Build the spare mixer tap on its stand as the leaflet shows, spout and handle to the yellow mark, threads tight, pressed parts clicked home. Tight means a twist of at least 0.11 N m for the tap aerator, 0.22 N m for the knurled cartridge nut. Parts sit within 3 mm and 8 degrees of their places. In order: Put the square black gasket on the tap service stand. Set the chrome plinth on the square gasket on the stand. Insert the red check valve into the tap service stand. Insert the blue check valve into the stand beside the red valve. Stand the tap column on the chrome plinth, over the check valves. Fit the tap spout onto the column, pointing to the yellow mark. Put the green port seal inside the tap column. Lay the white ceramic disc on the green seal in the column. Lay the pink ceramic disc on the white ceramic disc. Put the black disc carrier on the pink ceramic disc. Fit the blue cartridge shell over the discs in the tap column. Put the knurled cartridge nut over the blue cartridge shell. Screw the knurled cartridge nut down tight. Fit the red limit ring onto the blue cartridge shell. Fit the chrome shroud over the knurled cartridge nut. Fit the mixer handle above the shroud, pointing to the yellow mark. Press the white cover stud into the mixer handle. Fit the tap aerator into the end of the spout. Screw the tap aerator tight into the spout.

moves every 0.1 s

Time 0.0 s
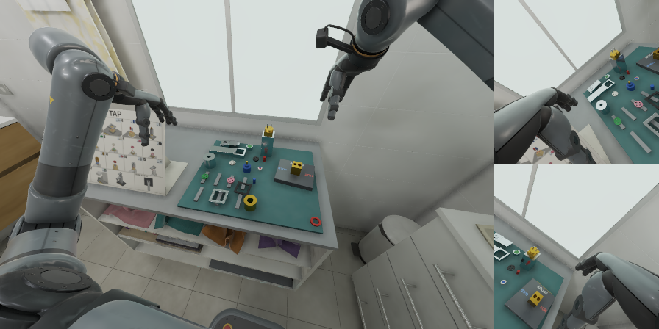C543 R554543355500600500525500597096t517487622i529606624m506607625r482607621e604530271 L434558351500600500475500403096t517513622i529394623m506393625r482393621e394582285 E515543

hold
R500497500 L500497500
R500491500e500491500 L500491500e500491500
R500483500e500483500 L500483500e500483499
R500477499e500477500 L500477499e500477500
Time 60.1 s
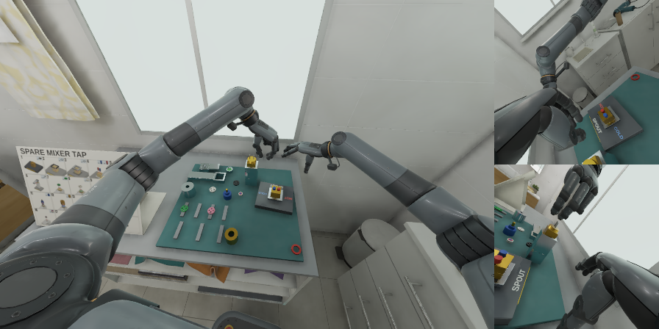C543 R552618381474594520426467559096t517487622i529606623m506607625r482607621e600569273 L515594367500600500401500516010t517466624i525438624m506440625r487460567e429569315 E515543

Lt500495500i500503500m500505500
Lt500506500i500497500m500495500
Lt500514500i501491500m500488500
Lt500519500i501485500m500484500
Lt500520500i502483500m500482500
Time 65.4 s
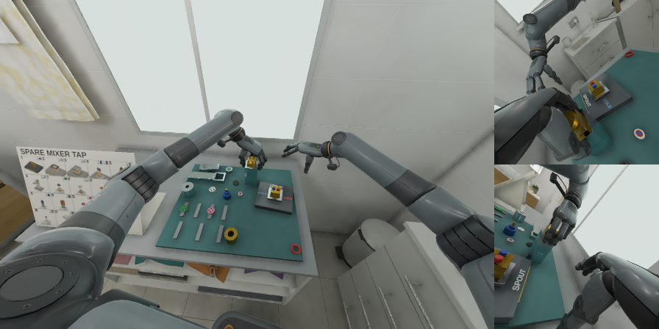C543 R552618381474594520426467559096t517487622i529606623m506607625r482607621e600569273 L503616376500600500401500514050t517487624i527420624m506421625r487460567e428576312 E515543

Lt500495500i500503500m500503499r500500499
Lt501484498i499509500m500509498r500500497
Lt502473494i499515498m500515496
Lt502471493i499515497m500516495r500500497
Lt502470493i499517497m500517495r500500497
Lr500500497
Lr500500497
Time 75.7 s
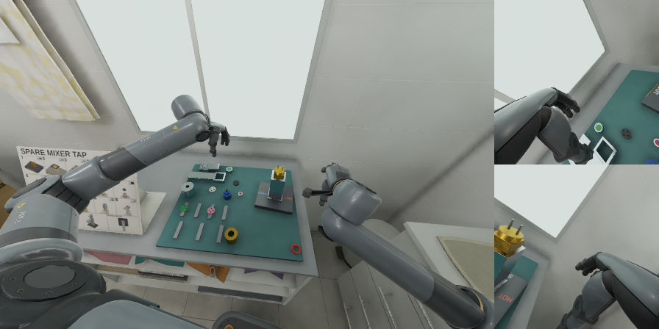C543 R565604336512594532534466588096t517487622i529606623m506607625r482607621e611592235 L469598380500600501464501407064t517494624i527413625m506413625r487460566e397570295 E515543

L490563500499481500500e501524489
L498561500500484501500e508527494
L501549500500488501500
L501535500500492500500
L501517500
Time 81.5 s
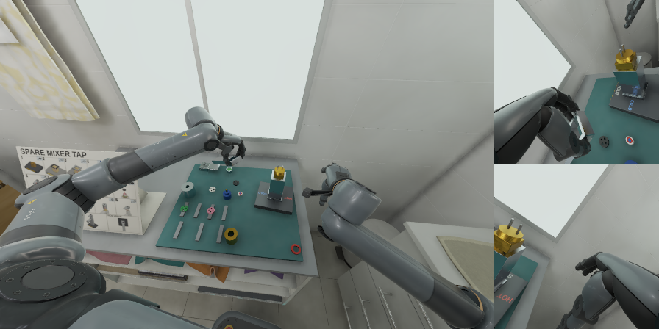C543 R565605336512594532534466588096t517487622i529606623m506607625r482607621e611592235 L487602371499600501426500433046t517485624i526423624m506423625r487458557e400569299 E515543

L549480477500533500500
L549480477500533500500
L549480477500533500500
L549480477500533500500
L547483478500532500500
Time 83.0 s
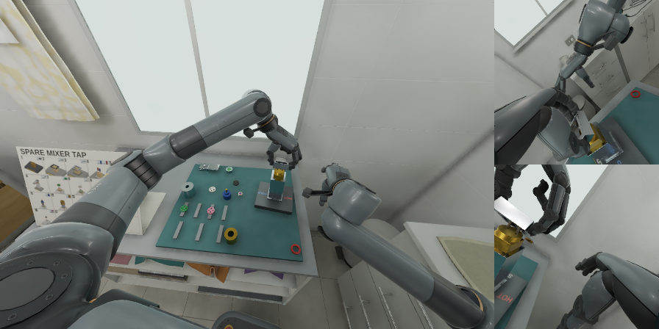C543 R565605336512594532534466588096t517487622i529606623m506607625r482607621e611592235 L528590351501600501403500523046t517485624i526423624m506423625r487458557e431567316 E515543

L499474499503500500500
L499480497513499498500
L498494494523499495500
L497512494527500494500e469511487
L497525495526500495500e472516485
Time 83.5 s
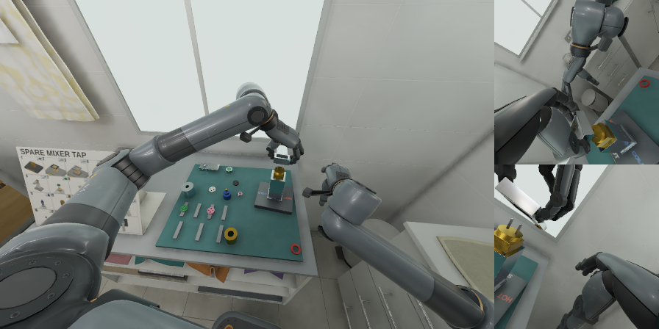C543 R565605336512594532534466588096t517487622i529606623m506607625r482607621e611592235 L527585351506596528402499522046t517485624i526423624m506423625r487458557e424567314 E515543

L499526496521500496500e480517486
L500519497515500497500e487514489
L501510498508500498500e493507494
Le498503498
hold
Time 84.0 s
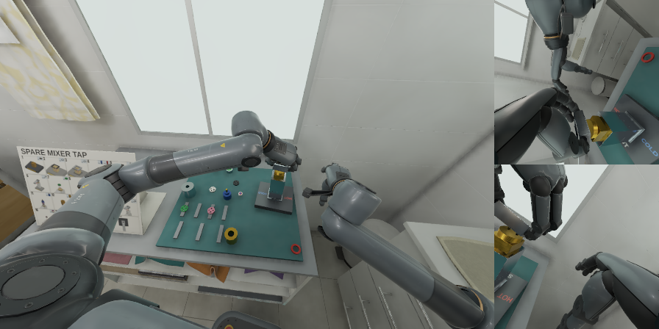C543 R565604336512594532534466588096t517487622i529606623m506607625r482607621e611592236 L528592351510586551402499521044t515485623i526423624m506425624r487458557e417572310 E515543

hold
hold
hold
R498494509500493500500e505491503 L499499500
R496488520500484500500 L499492500
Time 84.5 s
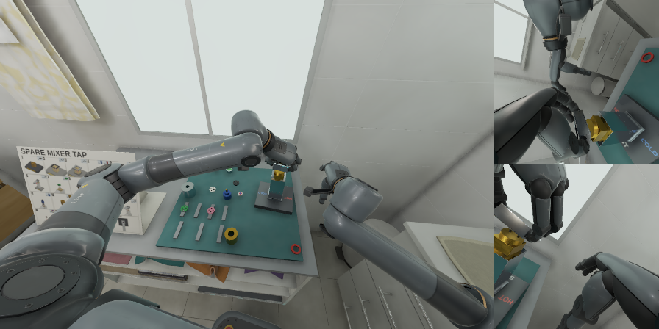C543 R564603339510594533527466590096t517487622i529606623m506607625r482607621e612591236 L527591351510586550402499521044t515484623i526422624m506425624r487458557e417572310 E515543

R495480530499476500500 L500483500
R493475537499470500500 L500477499501500500500
R491470541500467500500 L499481496508496495500t505469492i498520497m500512497r500499499
R491469542501466501500 L498493493515492491500i498525496
R491469542501466501500 L498511494518491490500
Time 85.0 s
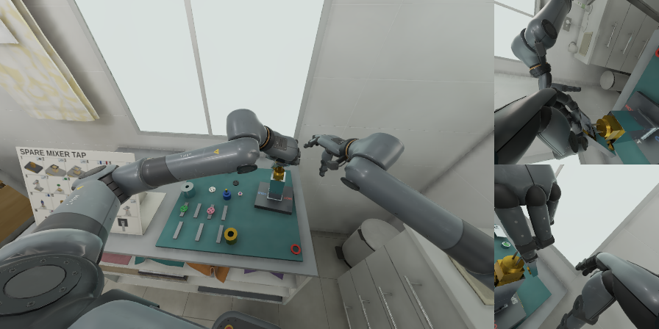C543 R559590359491595531474468591096t517487622i529606623m506607625r482607621e616576246 L527584350512577563401504514034t516479623i527418625m506440620r486457556e415572308 E515543

R492469543501467501500 L499525495518492491500t505474493i498528495
R493469544501467501500 L500528497514494494500
R493470543501468501500 L500522498510496496500
R492475535501474501500 L500515500
R493482525501481501500 L500510501501499500500
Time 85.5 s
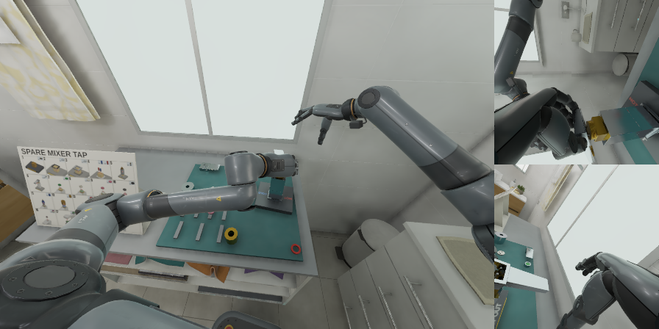C543 R554576380475594521430467563096t517487622i529606623m506607625r482607621e606560270 L527593349513562577401512507033t514479623i527418625m506440620r486457556e413587299 E515543

R496491514500489501500
Lt508474493
hold
hold
hold
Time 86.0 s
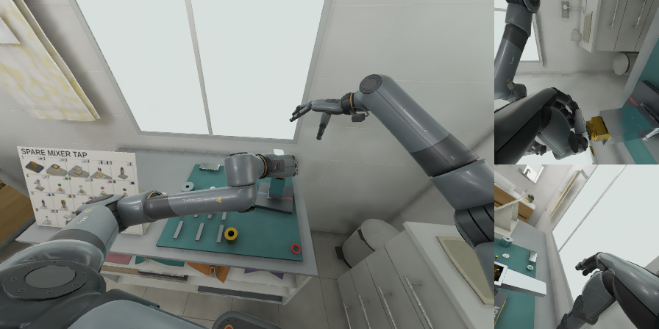C543 R554575382473594520426467559096t517487622i529606623m506607625r482607621e601558276 L527593349513562578401512507033t515479623i527418625m506440620r486457556e413587299 E515543

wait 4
R501501502
hold
hold
hold
L500499503
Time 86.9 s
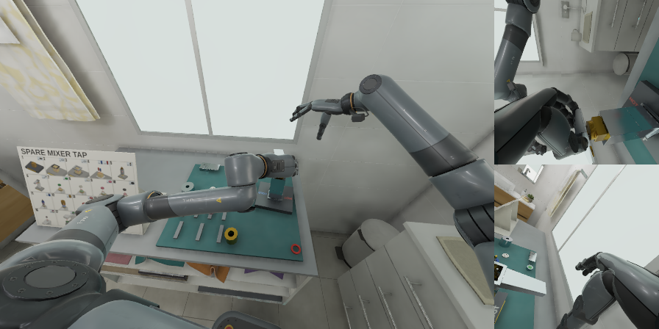C543 R554575382473594520426467559096t517487622i529606623m506607625r482607621e601558276 L527593349513562577401512507034t516479623i527418625m506440620r486457556e413587299 E515543

L500492503
L501484505500500501500
L502480508502502501500
L505486515509506499500
L506499520516510497500
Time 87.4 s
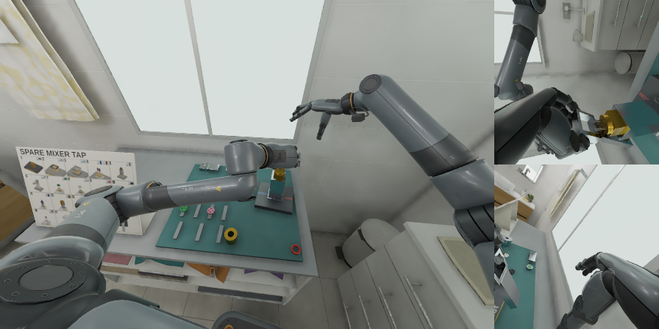C543 R554575382473594520427467559096t517487622i529606623m506607625r482607621e600558275 L528586353516558580401511511034t519480623i527419625m506440620r486457556e413583302 E515543

L497511506517510497500
L487517487514509497500
L488519484508505498500
L494516492503502499500
L499513498
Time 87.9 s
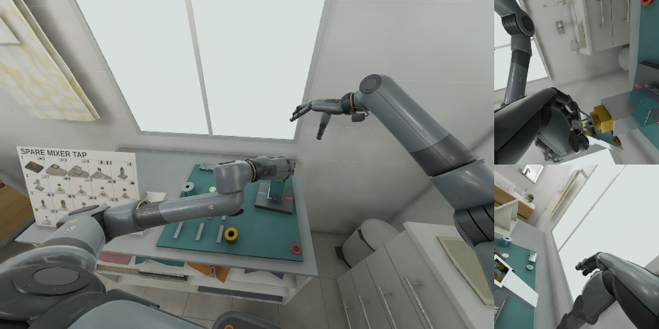C543 R554575382473594520426467559096t517487622i529606623m506607625r482607621e601558276 L526592352529540587404511526034t517480623i527418625m506440620r486457556e406590292 E515543

hold
hold
hold
hold
R500499499
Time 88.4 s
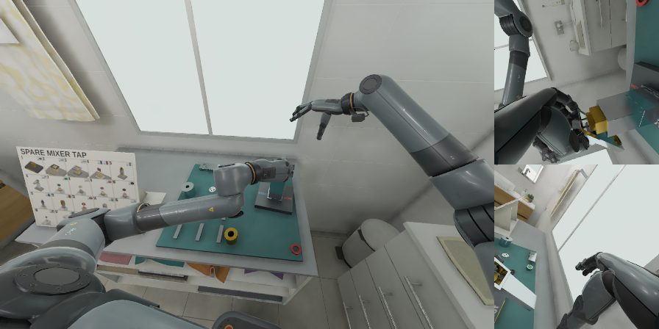C543 R554575382473594520427467559096t517487622i529606623m506607625r482607621e601558275 L526594352528540587404511526034t518480623i527418625m506440620r486457556e406590291 E515543

hold
Rr500499500
Rr502480501
Rr504448488
Rr505437459
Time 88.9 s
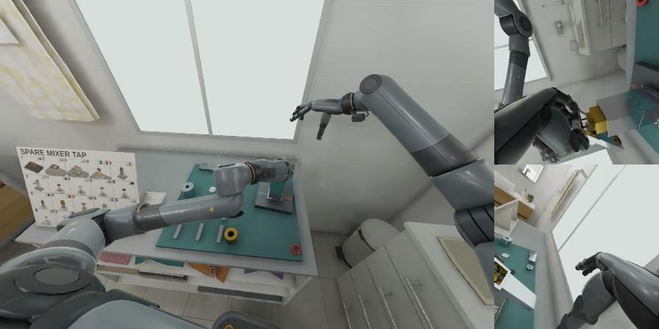C543 R554575382473594520427467559096t517487622i529606623m506607625r485571618e601558275 L526594352528540587404511526034t518480623i527418625m506440620r486457556e406591291 E515543

Rr503456448
Rr501483459
hold
Rr500500494
R499501499500499499500t500502501i500498501m500497500
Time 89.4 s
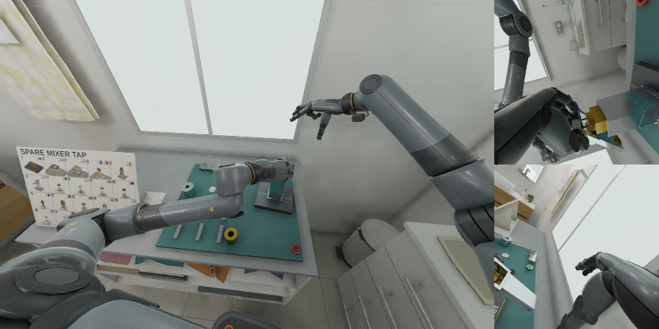C543 R554575382473594520426467559096t517487622i529606623m506607625r487540568e601558275 L526594352528540587404511526034t518480623i527418625m506440620r486457556e406591291 E515543

R493505495497496498500t500508502i499492501m500492500 Lt503473493m500501500
R485511490493492497500t500511502i499489501m500488500
R476520485487487495500t500511501i499489500m500488500
R468526481484482493500t500512500i499489500m500488500
R464528478483480492500t500510500i499489500m500488500
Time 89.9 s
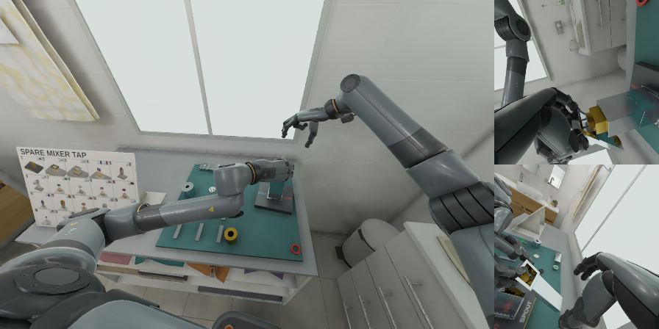C543 R542585374480598495412484545071t517503624i528590625m506591625r487540567e593557281 L526594352528540587404511526034t517480623i527418625m506440621r486457556e406591291 E515543

R465527478483481491500t500505500i499495500m500495500
R472522482487485491500t500505500i500496500m500496500
R479515487491489493500i500499500r500500499
R490507493495494496500t500513499i500494500m500494499r500500497
R497502497t500502500i500499500m500499500r500500499
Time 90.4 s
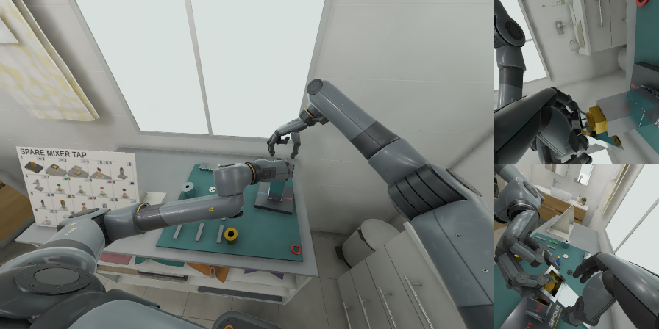C543 R532594366495596474404502527053t517513624i527583625m506583624r487540565e578555289 L526594352528540587404511526034t517480623i527418625m506440621r486457556e406591291 E515543

Rt500508500i500495500m500495500r500500499
Rt500495500i500502500m500502501r500500502
hold
Rm500503500r500500501
hold
hold
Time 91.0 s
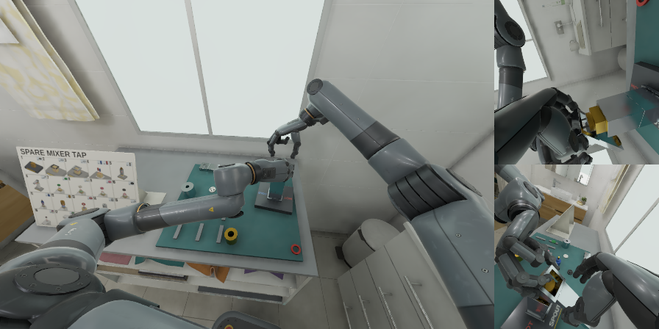C543 R532594366495596474404502527058t517510624i527584625m506584625r487540567e578554289 L526594352528540587404511526034t517480623i527418625m506440621r486457556e406591291 E515543

hold
R499499499
hold
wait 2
R499506498500500503500t500501500i500499500m500499500
R499513497500499505500
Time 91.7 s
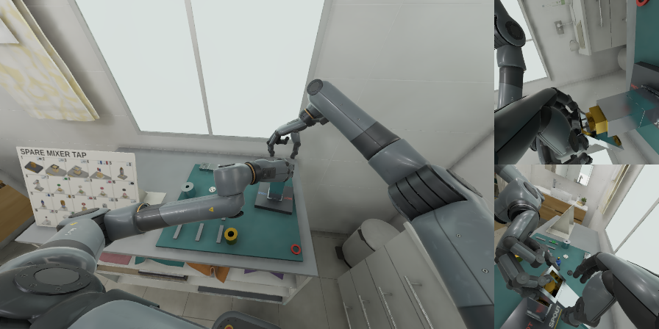C543 R532594366493596474404500527058t517510623i527584625m506584625r487540567e579556289 L526594352528540587404511526034t517480623i527418625m506440621r486457556e406591291 E515543

R499518496499499504500
R498519495499499503500
R498517495
R498512496
R499506498
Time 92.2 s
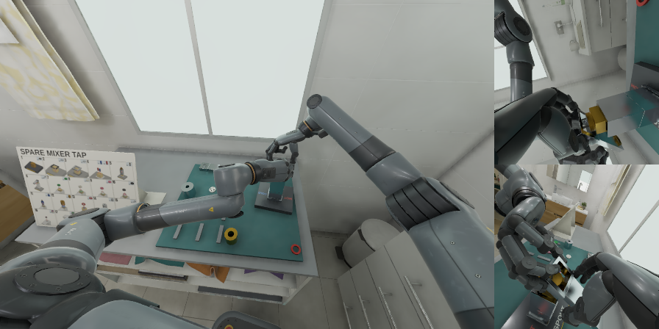C543 R531603363489596473403496525056t517510623i527583625m506584625r487540567e580561287 L526594352528540587404511526034t517480623i527418625m506440621r486457556e406590291 E515543

hold
hold
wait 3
Lt506474493i497528494
hold
hold
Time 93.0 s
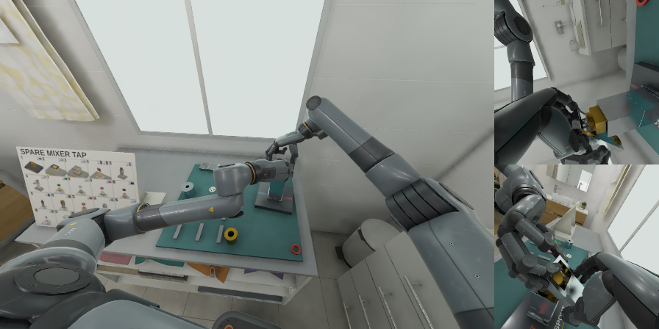C543 R531604363489596473403496525056t517510623i527583625m506584625r487540567e580562287 L526594352528540587404511526034t518480624i527418625m506441620r486457556e406590291 E515543

Rt500505500i500495500m500495500
hold
Ri500495500m500495500
Rt500504500i500495500m500495500 Lt503473493
Rt500504500i500495500m500495500
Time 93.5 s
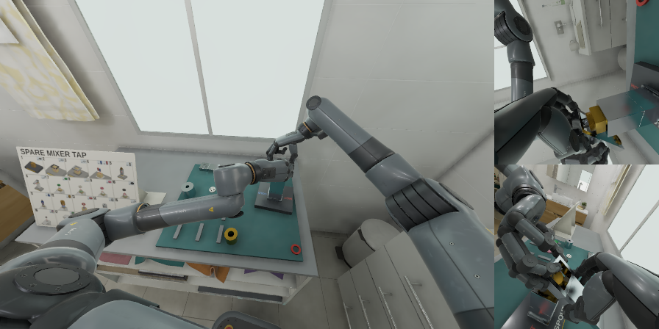C543 R531604363489596473403496525046t517515624i526577625m506578625r487540567e580562287 L526594352528540587404511526034t518480624i527418625m506441620r486457556e406590291 E515543

Ri500495500m500495500
Rt500504500i500495500m500495500
Rt500504500i500495500m500495500
Ri500500499m500500499
Rt500510498i500495499m500495498r500500499
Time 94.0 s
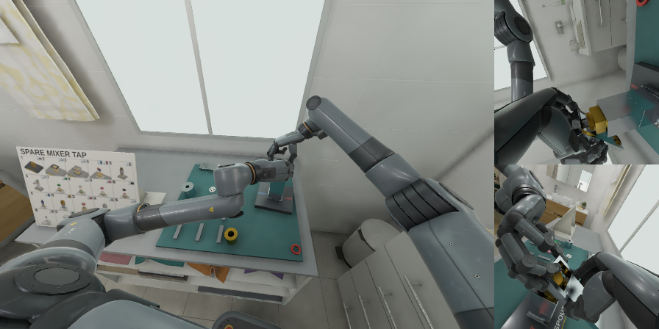C543 R531604363489596473403496525038t517519624i526573625m506573625r487540567e580562287 L526594352528540587404511526034t517480624i527418625m506441620r486457556e406591291 E515543

Rt501521495i499489497m500490496r500500497
Rt502529491i499484496m500485495
Rt503528492r500500497
Ri499484496m500485495r500500497
Rr500500497
Rt503528491r500500497
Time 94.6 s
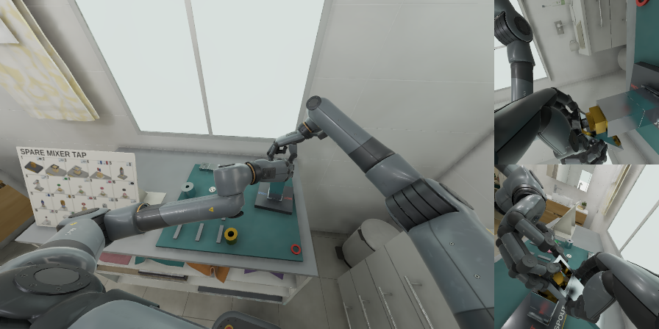C543 R531604363489596473403496525034t517521623i526572624m506572624r487540562e580562287 L526594352528540587404511526034t517480624i527418625m506441620r486457556e406590291 E515543

hold
Rr500500497 L500499499500500500500
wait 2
Rt503528492r500501498
L500499499500500500500
hold
Rr500502499
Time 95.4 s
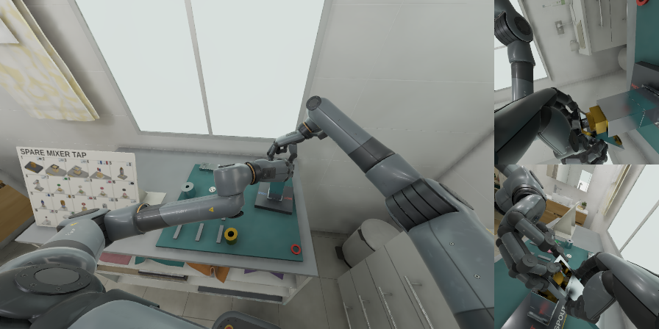C543 R531604363489596473403496525034t517521623i526572624m506572624r486542556e580562287 L526594352529540587404512526034t517480624i527418625m506441620r486457556e406591291 E515543

hold
L500500499t503481496i498519497
Lt501494499i499506500
L499501499t500501500i500499500m500499500
Lt500501500i500499500m500498500
Lt500502500i500498500m500497500
Lt500502500i500498500m500497500
Lt500507500i501494500m500489502r500501502
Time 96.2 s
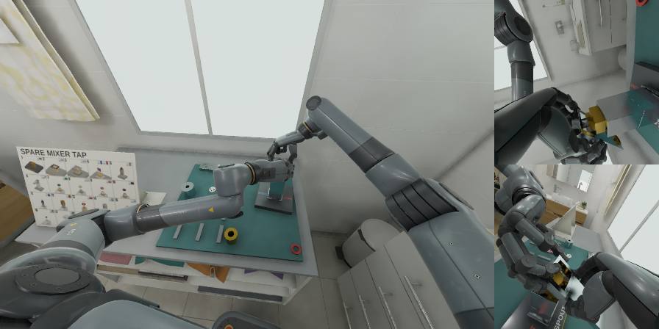C543 R531604363489596473403496525034t517521623i526572624m506572624r486543556e580562287 L526594352529540587404512526038t517482624i527415625m506439620r486457556e406591290 E515543

L500500499t500511500i501488499m500477503r500502506
Lt500512500i501487499m500468503r500503506
Li501493499m500472501r500502507
Li500500499m500491501r500501505
Li500504500m500502501r500500504
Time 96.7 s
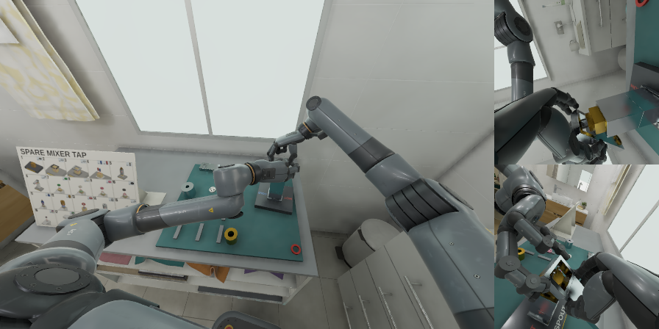C543 R531604363489596473403496525034t517521623i526571624m506572624r486543556e580562287 L525595351528540587404511526075t516495624i528403624m506404624r487460564e406591290 E515543

Li500504500m500506501
Li500504500m500504500
Li500505500
Lm500501500
hold
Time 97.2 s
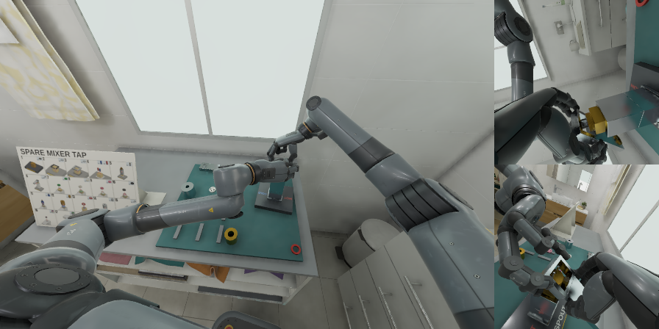C543 R531604363489596473403496525034t517521623i526571624m506572624r486543556e580562287 L525595351528540587404511526069t516496624i528410624m506411625r487460566e406591290 E515543

Li500501500
L500499499
Rt504529491 L499499498
L499499497
L497496492
L494493486499500501500
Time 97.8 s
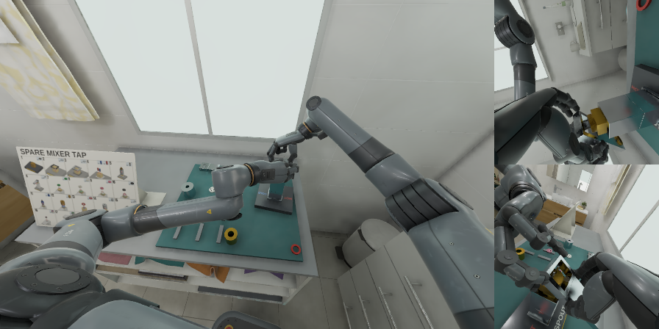C543 R531604363489596473403496525034t517521623i526572624m506572624r486543556e580562287 L525593349529540587404511526068t516496624i527411624m506411625r487460566e405591290 E515543

L488490479497498501500
L480488478493495500500
L469489487487490500500
L463494498482487499500
L472497503485490499500
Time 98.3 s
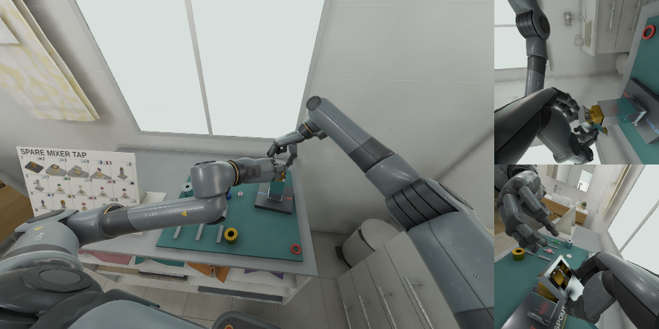C543 R531604363489596473403496525034t517521623i526572624m506572624r486543556e580562287 L510589342517558580402516509068t516496624i527411624m506411625r487460566e396584285 E515543

L483498503490493499500e488480500
L488498503493495499500e486466505
L492499500494497499500e484439511
L490500501494496499500e486413512
L486500503493495500500e492414506
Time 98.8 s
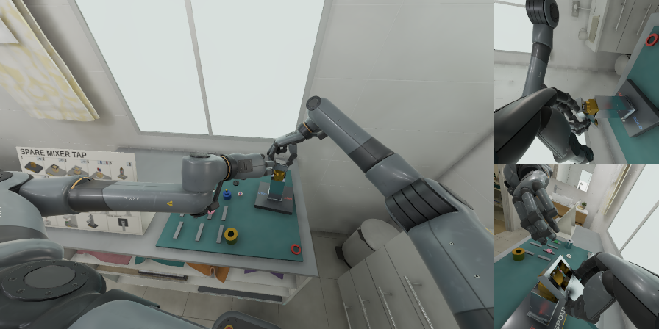C543 R531604363489596473403496525034t517521623i526572624m506572624r486543556e580562287 L504589343511567574402518498068t517496624i527411624m506411625r487460566e388558289 E515543

R500499499501500500500 L480499507491493498500e495434494
R500497500504500499500 L474498513486489495500e493458485
R500494500507500498500 L471499520481486493500
R500491500510500497500 L474500526479485491500
R500491499512500497500 L479501533480485489500
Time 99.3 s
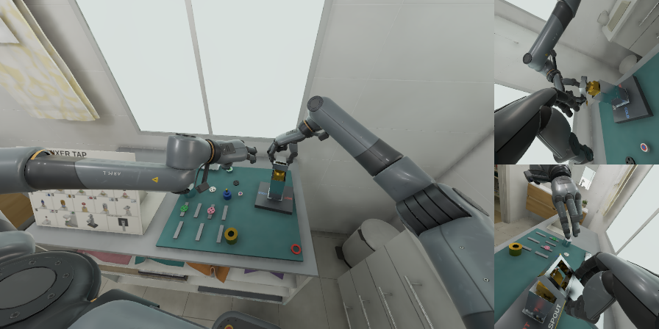C543 R531601364492598485403496525034t517521623i526572624m506572624r486543556e584562285 L491589353507585552408526470068t517496624i527411624m506411625r487460566e386536284 E515543

R501489499514500496500 L486503541481485488500
R501489498515500495500 L491505546483485487500
R499489497516500495500 L493506548484484485500
R498490496516500496500 L494506544486485485500
R499490495515499496500 L495504535490489488500
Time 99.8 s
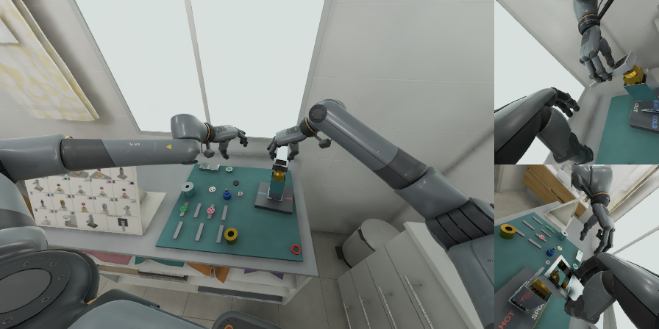C543 R531596364501599513403497524034t517521623i526572624m506572624r486543556e595564278 L486592375520594527429533438068t517496624i527411624m506411625r487460566e390539291 E515543

R499491494514499496500 L496502524494492492500
R499493495511500497500 L498501511498496496500
R499495496507500498500
hold
L500500499500500500500
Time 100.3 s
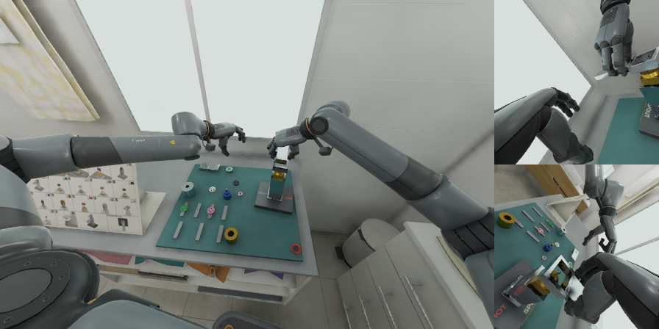C543 R531594363505596527403498523034t517521623i526572624m506572624r486543556e600565274 L486593380524594525434535434068t517496624i527411624m506411625r487460566e391541293 E515543

R500499500
R500499500501500500500
hold
hold
hold
